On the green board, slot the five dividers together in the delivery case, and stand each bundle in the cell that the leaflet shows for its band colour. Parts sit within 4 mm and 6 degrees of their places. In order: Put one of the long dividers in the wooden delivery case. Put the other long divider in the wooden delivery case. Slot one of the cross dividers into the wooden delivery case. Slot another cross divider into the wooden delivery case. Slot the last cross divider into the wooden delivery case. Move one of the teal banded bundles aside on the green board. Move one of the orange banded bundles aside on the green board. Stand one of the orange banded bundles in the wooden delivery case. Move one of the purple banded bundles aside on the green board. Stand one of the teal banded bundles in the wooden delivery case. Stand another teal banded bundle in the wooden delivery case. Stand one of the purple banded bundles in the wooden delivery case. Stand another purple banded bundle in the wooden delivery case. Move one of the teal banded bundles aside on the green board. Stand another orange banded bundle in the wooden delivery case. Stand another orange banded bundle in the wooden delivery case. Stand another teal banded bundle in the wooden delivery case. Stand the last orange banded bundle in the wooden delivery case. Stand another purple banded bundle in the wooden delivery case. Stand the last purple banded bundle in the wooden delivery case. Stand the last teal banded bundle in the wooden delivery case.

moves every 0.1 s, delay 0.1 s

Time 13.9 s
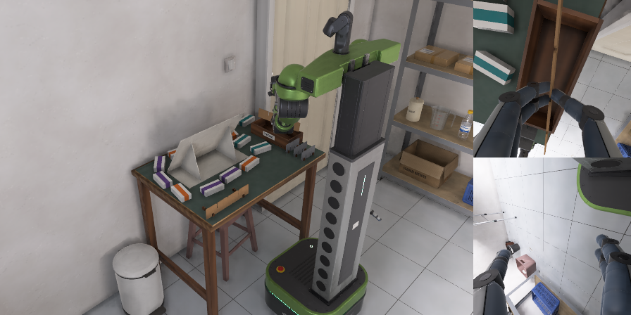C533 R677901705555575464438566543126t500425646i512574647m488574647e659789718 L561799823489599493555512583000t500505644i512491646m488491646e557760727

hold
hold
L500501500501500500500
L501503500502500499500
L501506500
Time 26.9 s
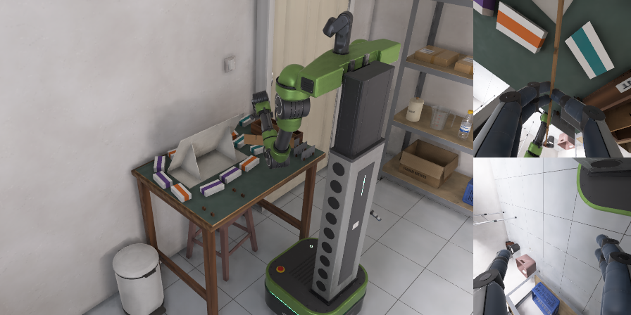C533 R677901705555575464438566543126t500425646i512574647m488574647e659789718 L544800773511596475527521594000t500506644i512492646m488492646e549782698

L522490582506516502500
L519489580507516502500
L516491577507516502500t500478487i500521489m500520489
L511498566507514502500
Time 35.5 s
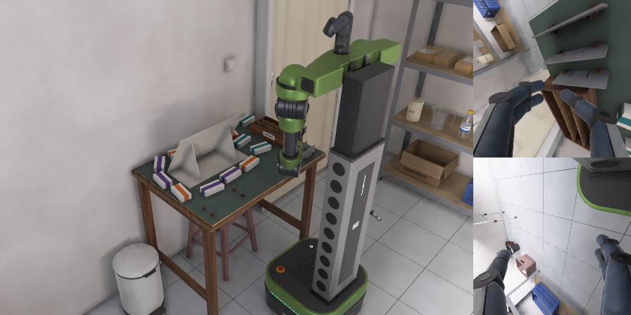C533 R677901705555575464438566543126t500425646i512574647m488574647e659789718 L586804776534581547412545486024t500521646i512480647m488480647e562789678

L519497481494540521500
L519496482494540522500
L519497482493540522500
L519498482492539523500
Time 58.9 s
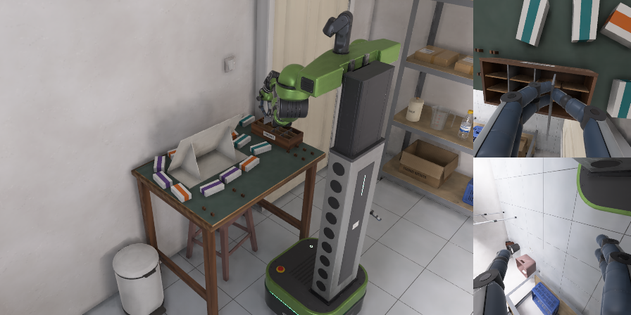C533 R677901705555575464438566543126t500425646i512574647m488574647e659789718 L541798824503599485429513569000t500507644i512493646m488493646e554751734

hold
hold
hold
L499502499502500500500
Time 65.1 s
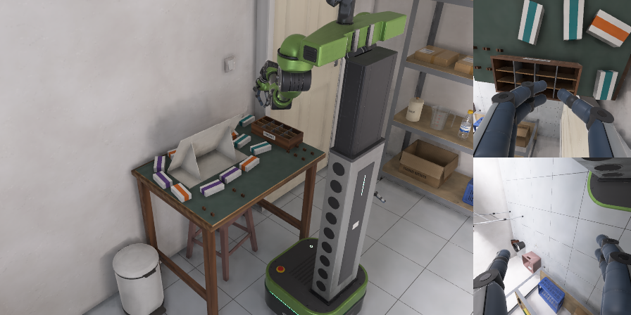C533 R677868705555575464438566543126t500425646i512574647m488574647e660757716 L539780824507599492430510570016t500517645i512484646m488485646e553726729

hold
hold
hold
L500498498
hold
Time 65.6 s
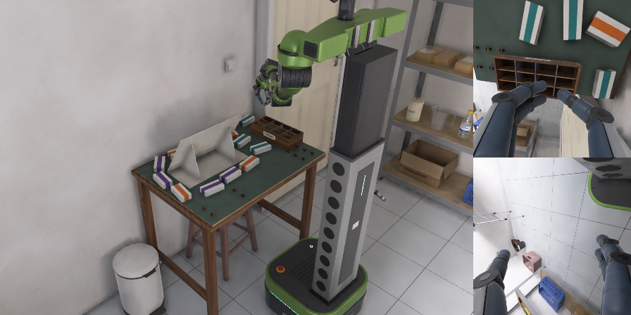C533 R677867705555575464438566543126t500425646i512574647m488574647e659755717 L539779824507599492430510570016t500517645i512484646m488485646e553724729

hold
B503504498
B510514491
B519527483
B526538477
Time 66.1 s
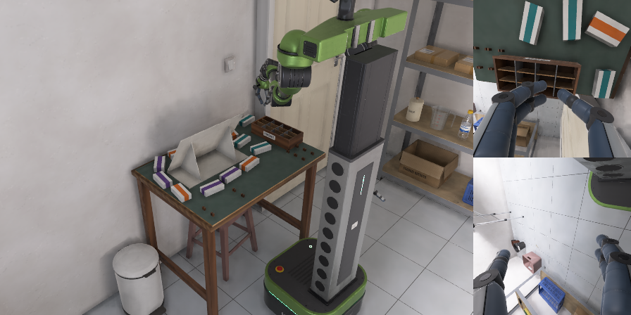C533 R674868704554576463438565544126t500425646i512574647m488574647e653755715 L539778825506599492431510572016t500517645i512484646m488485646e547724730

B531545473
B532546472
B529541475
B522531481
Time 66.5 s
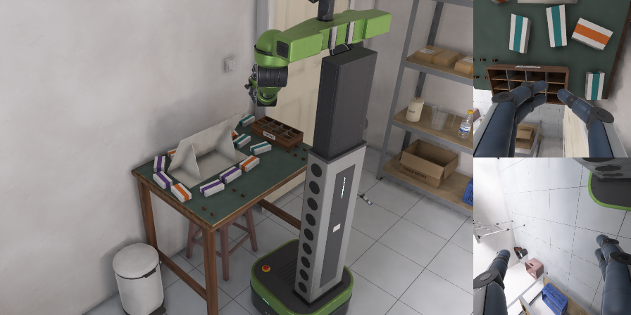C533 R652867696552575459442566548126t500425646i512574647m488574647e633755710 L525779827507599492437511577016t500517645i512484646m488485646e529724732

B513518488
hold
hold
hold
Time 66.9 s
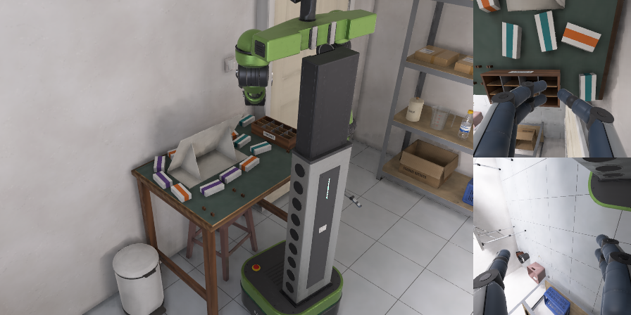C533 R645867694550575457444566550126t500425646i512574647m488574647e629755708 L522779829506599492439511578016t500517645i512484646m488485646e525724733

hold
hold
hold
hold
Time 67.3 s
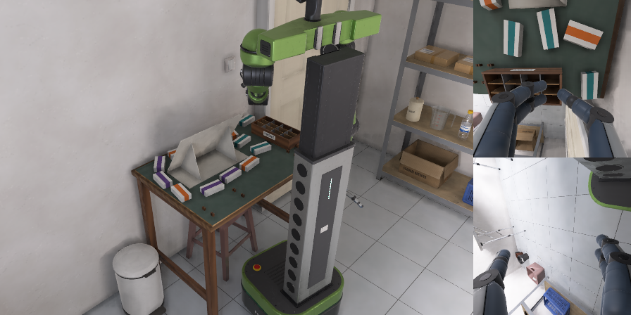C533 R646867694550575457444566550126t500425646i512574647m488574647e629755708 L523779829506599492439510578016t500517645i512484646m488485646e524724733

hold
hold
hold
hold
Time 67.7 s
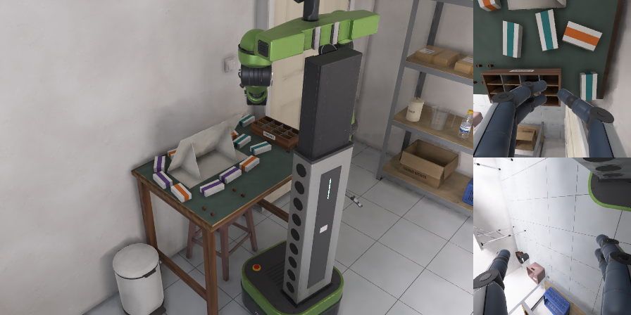C533 R645867694550575457444566550126t500425646i512574647m488574647e629755708 L523779829506599492439510578016t500517645i512484646m488485646e524724733

hold
hold
L484497493501493500500t500508500i500493500m500492500
L467496487502486500500t500517500i500484500m500483500
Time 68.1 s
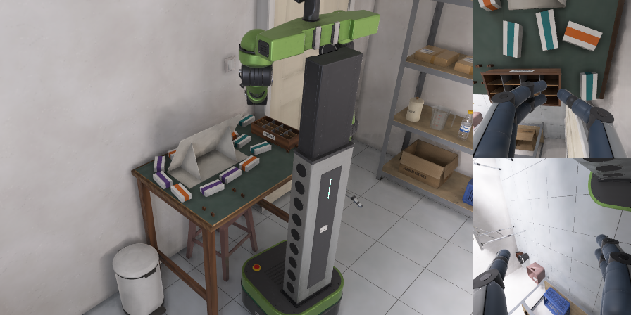C533 R645867694550575457444566550126t500425646i512574647m488574647e629755708 L523779829506599492439510578016t500517645i512483646m488484646e524724733

L447502479503479499500t500524500i500477500m500476500
L435511473503475499500t500527500i500473500m500473500
L428518469503473499500t500527500i500472500m500472500
L426521466502473500500t500527500i500474500m500474500
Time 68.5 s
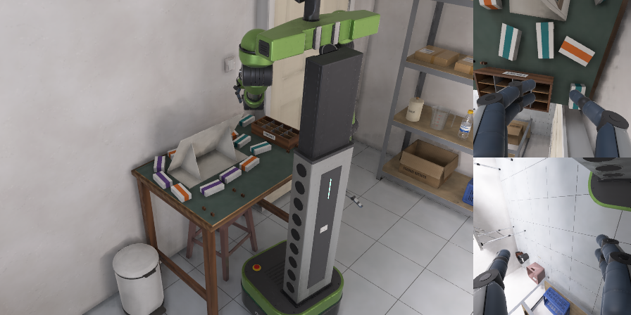C533 R645867694550575457444566550126t500425646i512574647m488574647e629755708 L506780823509600496422509563068t500544646i512458647m488459647e516732727

L426522465502473500500t500522500i500477500m500477500
L428522463502473500500t500515499i500484499m500484499
L428521461503472500500
L429520460502472500500
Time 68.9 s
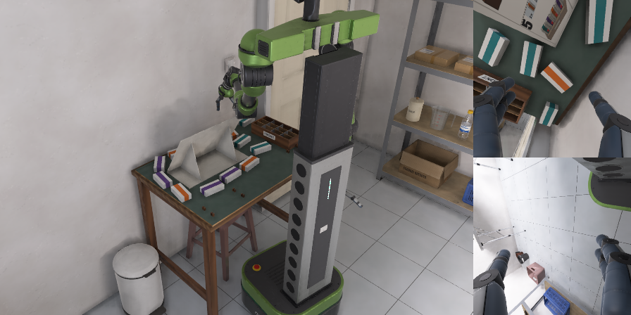C533 R645867694550575457444566550126t500425646i512574647m488574647e629755708 L482788812510600502407508536120t500569646i512432647m488432647e508738719

L429518459502471500500t500501500m500499500
L429517458502471500500
L430516456502470500500
L431515455502469500500
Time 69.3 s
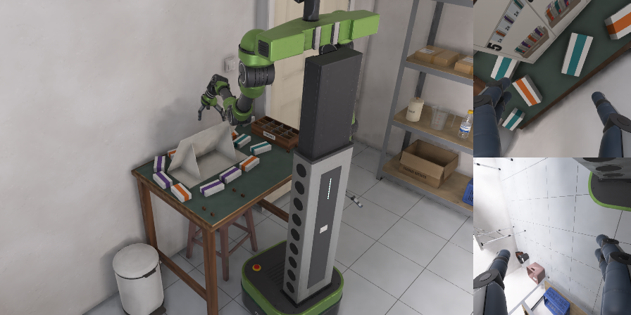C533 R645867694550575457444566550126t500425646i512574647m488574647e629755708 L459794799509599508400508504124t500571645i512430646m488430646e500741712

L433514454502469500500
L434513453502468500500
L436514452502468500500
L440515452502467500500
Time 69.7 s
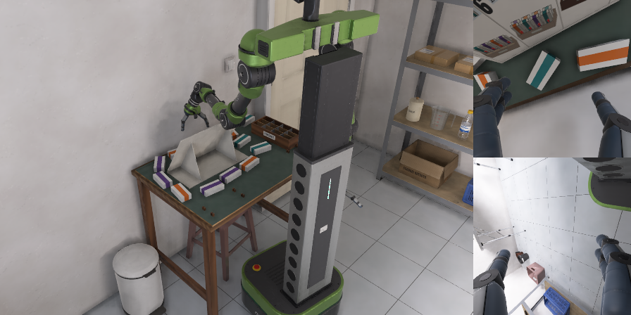C533 R645867694550575457444566550126t500425646i512574647m488574647e629755708 L439798786506599512404509474124t500571645i512430646m488430647e494741708

L450519458502470500500
L462522466501474500500
L477517479501483500500
L489509489500491500500
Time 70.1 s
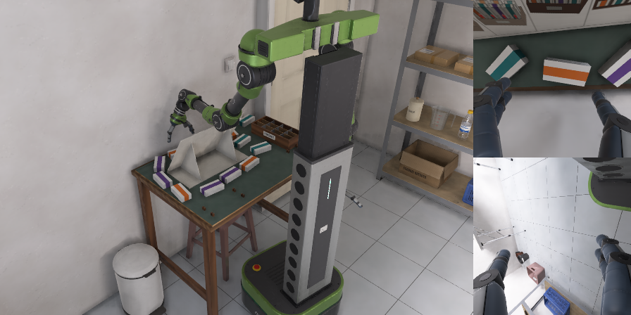C533 R645867694550575457444566550126t500425646i512574647m488574647e629755708 L420805771502599516420511441124t500571645i512430646m488430647e485740705

hold
L500500499
R501500499
hold
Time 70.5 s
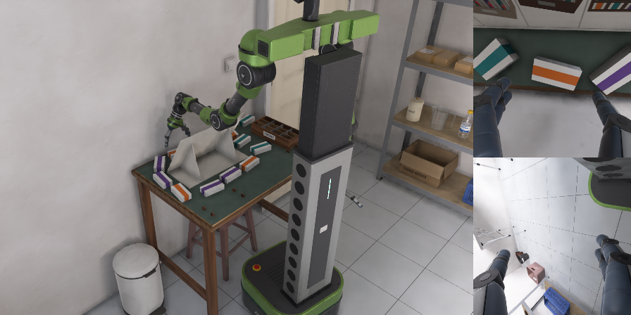C533 R645867694550575457444566550126t500425646i512574647m488574647e629755708 L418807770501599516423511437124t500571645i512430646m488430647e485740705

hold
hold
hold
L502499500
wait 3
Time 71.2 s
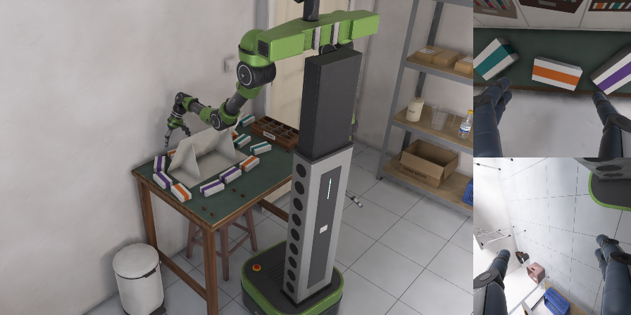C533 R645867694550575457444566550126t500425646i512574647m488574647e629755708 L419807770501599516423511437124t500571645i512430646m488430647e485740705

hold
L501507500497505503500
L501514500494510505500
L502522500494512507500
L502523500496510507500
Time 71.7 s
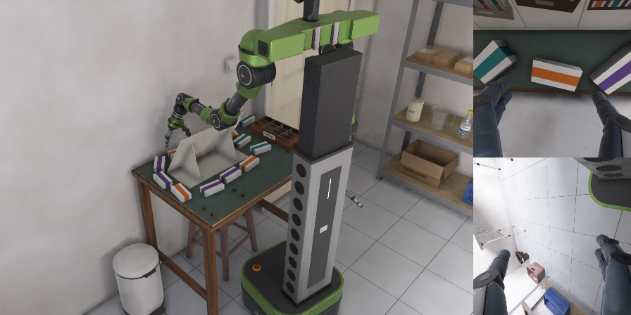C533 R645867694550575457444566550126t500425646i512574647m488574647e629755708 L419810770499599512419506441124t500571645i512430646m488430647e486740706

L502518500498507505500
hold
L501503499
L501500499501500501500
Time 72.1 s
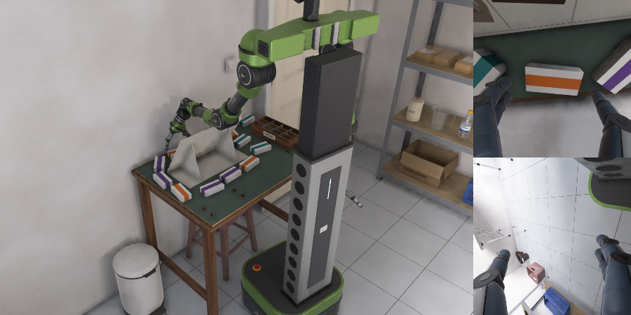C533 R645867694550575457444566550126t500425646i512574647m488574647e629755708 L419815770495599510415500448124t500571645i512430646m488430647e487740706

hold
hold
L500499499
hold
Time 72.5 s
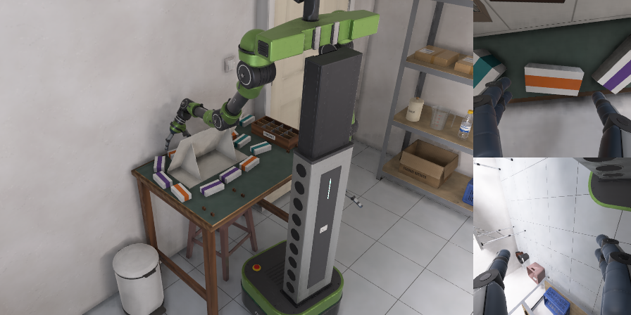C533 R645867694550575457444566550126t500425646i512574647m488574647e629755708 L419815770494599510415500448124t500571645i512430646m488430647e487740706

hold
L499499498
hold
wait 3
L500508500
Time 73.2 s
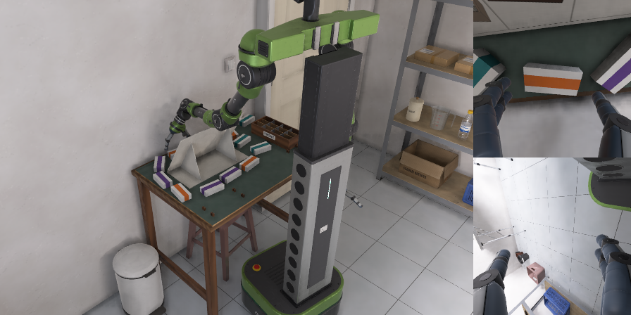C533 R645867694550575457444566550126t500425646i512574647m488574647e629755708 L419815770494599510415500448124t500571645i512430646m488430647e487740705

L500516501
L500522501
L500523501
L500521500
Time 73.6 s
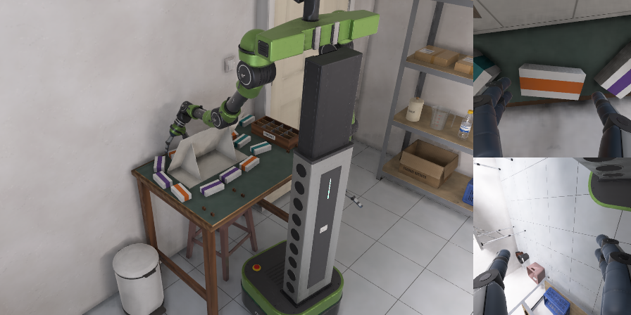C533 R645867694550575457444566550126t500425646i512574647m488574647e629755708 L418822770494599510415500448124t500571645i512430646m488430647e485738708

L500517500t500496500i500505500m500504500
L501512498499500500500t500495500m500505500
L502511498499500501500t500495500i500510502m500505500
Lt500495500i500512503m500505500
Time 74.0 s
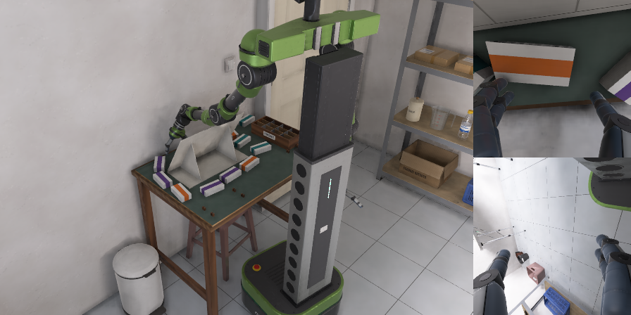C533 R646867694550575458444566550126t500425646i512574647m488574647e629755708 L418824771496599511415502448120t500567646i512426643m488434647e483736710

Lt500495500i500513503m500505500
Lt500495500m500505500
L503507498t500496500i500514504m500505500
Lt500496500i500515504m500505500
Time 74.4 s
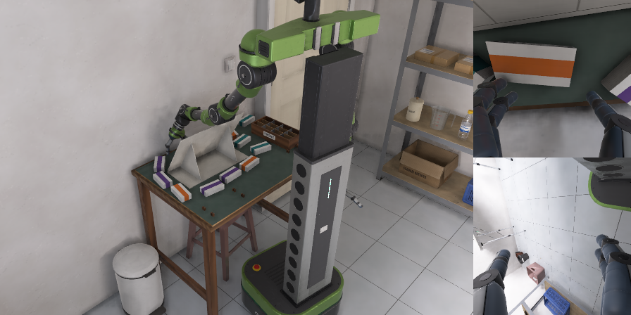C533 R645867694550575458444566550126t500425646i512574647m488574647e629755708 L418824771497599512415504448110t500561646i512427642m488441647e482735710

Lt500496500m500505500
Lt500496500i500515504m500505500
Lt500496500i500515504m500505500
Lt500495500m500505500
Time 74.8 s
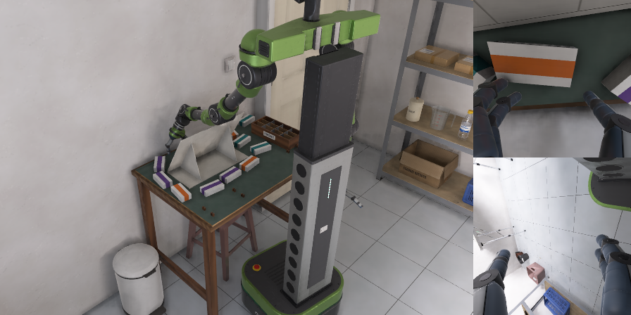C533 R646867694550575457444566550126t500425646i512574647m488574647e629755708 L418824771497599512415504448102t500556646i512428642m488447647e483735710

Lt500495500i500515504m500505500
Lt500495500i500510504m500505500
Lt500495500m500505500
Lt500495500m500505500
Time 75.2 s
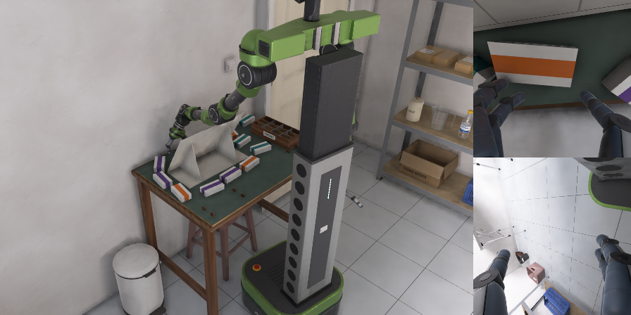C533 R646867694550575457444566550126t500425646i512574647m488574647e629755708 L418824771497599512415504448093t500550646i512428642m488452647e483735710

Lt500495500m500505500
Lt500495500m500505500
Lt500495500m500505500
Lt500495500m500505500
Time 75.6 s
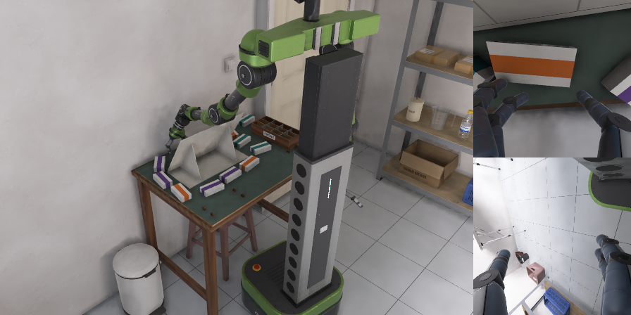C533 R645867694550575458444566550126t500425646i512574647m488574647e629755708 L418824771497599512415504448085t500544646i512427642m488458647e483735710

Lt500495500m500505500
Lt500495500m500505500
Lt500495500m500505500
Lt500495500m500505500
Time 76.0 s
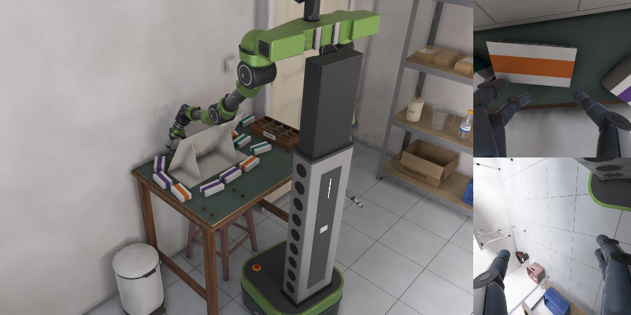C533 R645867694550575458444566550126t500425646i512574647m488574647e629755708 L418824771497599512415504448076t500539646i512427642m488463647e483735710

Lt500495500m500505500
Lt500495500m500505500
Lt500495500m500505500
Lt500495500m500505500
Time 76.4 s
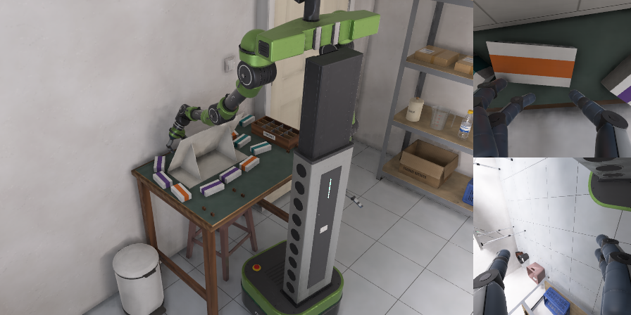C533 R645867694550575458444566550126t500425646i512574647m488574647e629755708 L418824771497599512415504448068t500533646i512427642m488469647e483735710

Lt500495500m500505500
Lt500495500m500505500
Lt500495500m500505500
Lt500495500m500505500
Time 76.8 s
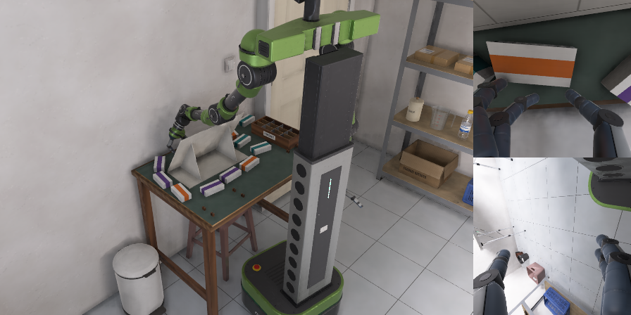C533 R645867694550575458444566550126t500425646i512574647m488574647e629755708 L418824771497599512415504448059t500527646i512427642m488474647e483735710

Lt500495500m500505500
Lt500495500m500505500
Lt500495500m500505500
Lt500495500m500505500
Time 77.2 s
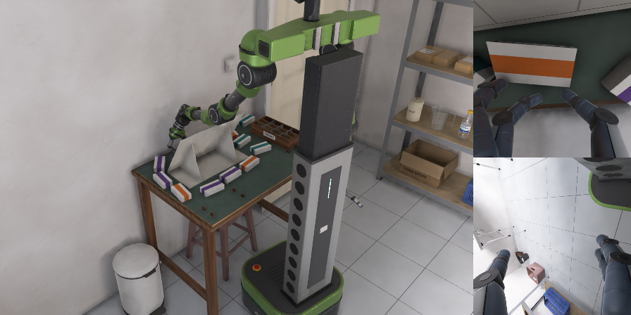C533 R645867694550575458444566550126t500425646i512574647m488574647e629755708 L418824771497599512415504448050t500521646i512427642m488480647e483735710

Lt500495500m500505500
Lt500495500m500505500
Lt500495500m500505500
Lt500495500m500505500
